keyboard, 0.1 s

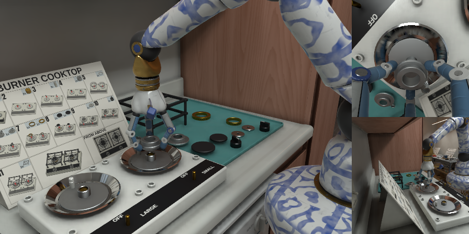R -72 370 776, 1 100 1, -93 0 36, 55, tips 0 -34 147, 30 19 147, -32 18 146. Base. Camera 472, -1 36 93, 100 2 0

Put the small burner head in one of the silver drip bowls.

> f3 s1 x15
